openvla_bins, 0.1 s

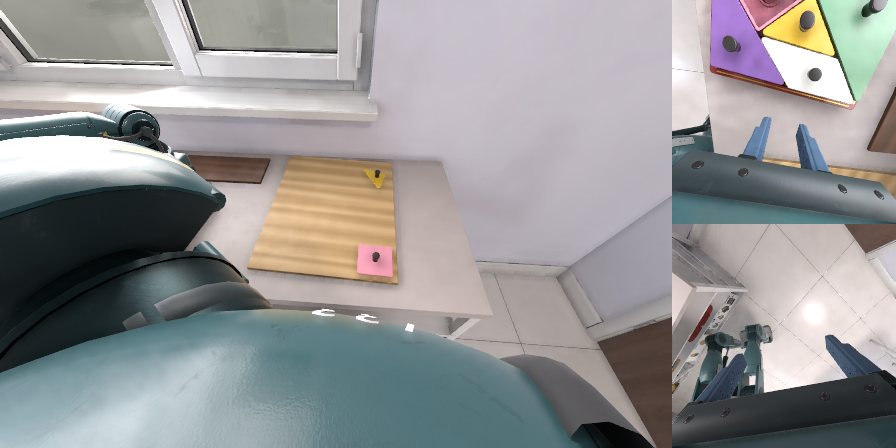R 461 235 83, 0 64 77, 77 49 -41, 110. L -349 -34 575, -1 64 77, 18 -76 63, 36. Base. Head 40 50. Camera 525, 0 -64 -77

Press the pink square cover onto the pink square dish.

128 128 128 128 128 128 255 142 130 126 127 128 127 84 128 128 128 128 128
